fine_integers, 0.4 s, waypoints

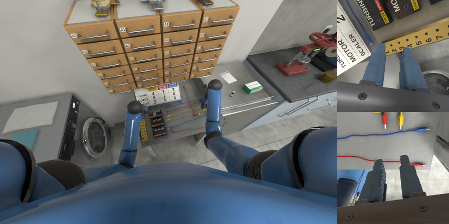R 549 -295 199, 0 0 -100, 40 -92 0, 24. L 488 149 205, 31 -4 -95, -86 42 -30, 24. Base. Camera 97 -3 911, 50 -2 -86, -4 -100 0
54873,-29475,19896,30758,6391,12,2416,48844,14880,20500,-15423,24328,-2941,2439,0,0,0

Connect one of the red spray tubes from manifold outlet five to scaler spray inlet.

54818,-29469,16085,30759,6390,7,2416,48888,14936,16663,-15424,24331,-2940,2439,-9,47,-3
